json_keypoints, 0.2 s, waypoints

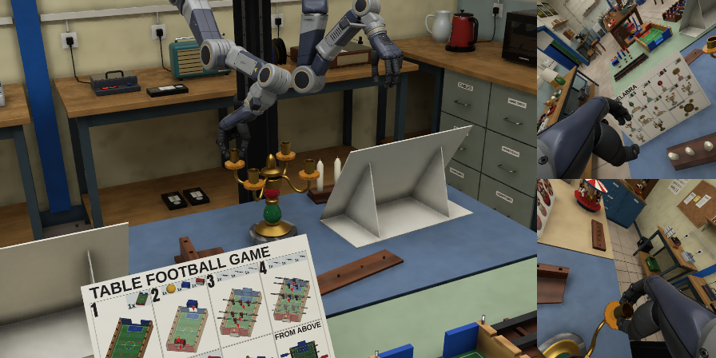R 537 -45 239, -2 -1 -100, -22 -98 1, 20, tips 14 29 124, 24 63 125, 7 63 126, -10 43 56, -22 42 51. L 303 397 367, 0 0 -100, -89 -46 0, 44, tips 15 -17 124, 24 -76 125, 6 -76 125, -10 -40 66, -22 -39 60. Base. Camera 2085 65 811, -92 -1 -39, 0 100 -3
{"right": {"points": [539.6, -43.9, 359.2, 541.7, -25.4, 239.0, 533.0, -64.1, 239.5], "thumb": [14.3, 28.6, 124.0], "index": [24.2, 63.1, 124.9], "middle": [6.7, 63.4, 125.9], "ring": [-9.9, 42.6, 55.9], "little": [-21.7, 41.9, 51.2]}, "left": {"points": [302.8, 397.2, 487.4, 274.8, 382.4, 367.3, 331.3, 412.1, 367.5], "thumb": [15.3, -17.2, 124.1], "index": [23.9, -75.8, 125.0], "middle": [6.3, -76.2, 125.1], "ring": [-10.1, -40.4, 65.8], "little": [-21.5, -38.8, 59.8]}, "base": [0.0, 0.0, 0.000]}

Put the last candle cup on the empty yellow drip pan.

{"right": {"points": [539.7, -43.8, 359.2, 540.0, -32.7, 239.1, 534.7, -56.7, 239.4], "thumb": [17.3, 41.6, 121.0], "index": [22.2, 57.1, 123.9], "middle": [5.7, 55.4, 122.9], "ring": [-10.0, 42.8, 55.5], "little": [-21.0, 41.0, 52.2]}, "left": {"points": [303.3, 397.4, 486.9, 275.2, 383.0, 366.9, 332.1, 411.8, 367.0], "thumb": [15.9, -16.7, 124.1], "index": [23.9, -76.2, 125.0], "middle": [6.3, -76.1, 125.1], "ring": [-10.2, -40.3, 64.6], "little": [-21.5, -39.8, 58.4]}, "base": [-0.3, -0.2, 0.000]}
